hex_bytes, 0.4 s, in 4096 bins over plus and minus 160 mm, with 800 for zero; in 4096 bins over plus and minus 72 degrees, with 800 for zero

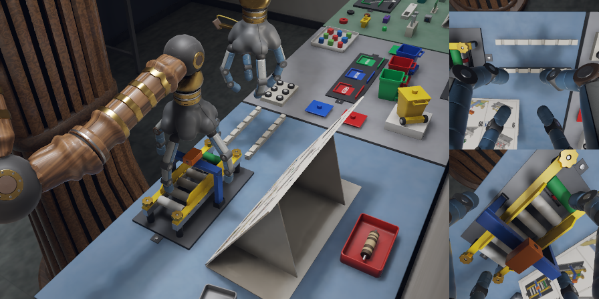R -94 710 821, 0 100 -1, 85 0 -53, 175, tips 0 -97 179, 95 0 179, 0 98 179, -95 0 179. L 59 630 1044, 0 100 0, -22 0 98, 70, tips 0 45 179, 44 0 179, 0 -44 178, -44 0 179. Base. Camera 827, -2 63 77, 100 3 0

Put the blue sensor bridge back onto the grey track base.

7FA8067B48008008001EA8008008008008008008007FB7F4800800800800800800800800800A4C800800800800800800800800800800800800800800800
